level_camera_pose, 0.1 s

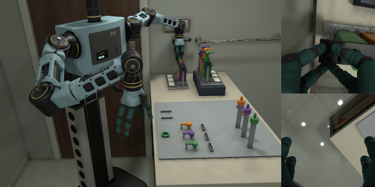R -40 472 767, 0 100 0, 63 0 78, 112, tips 19 -66 131, 19 66 131, -19 66 131, -19 -66 131. L 255 561 1822, 0 100 0, 9 0 -100, 5, tips 19 12 130, 19 -10 131, -19 -6 130, -19 7 131. Base. Camera 720, -2 43 90, 100 4 0
R490618442500600500563500578112t500500500i500500500m500500500r500500500 L564640705500600500509500400005t500500500i500500500m500500500r500500500 B500500500

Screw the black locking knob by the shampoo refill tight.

L564641705500600499464499407000t500497499i500509496m500507497r500491496
